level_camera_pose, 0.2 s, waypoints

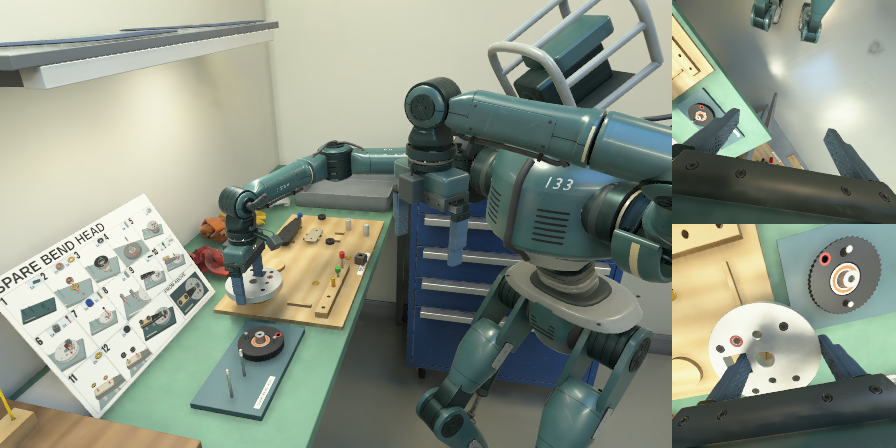R -216 573 887, 0 100 0, -25 0 -97, 85. L 125 335 632, 0 100 0, 53 0 -85, 110. Base. Camera 662, -2 43 90, 100 4 0
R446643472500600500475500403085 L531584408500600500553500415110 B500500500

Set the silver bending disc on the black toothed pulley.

R448638460500600500475500403075 L532584408
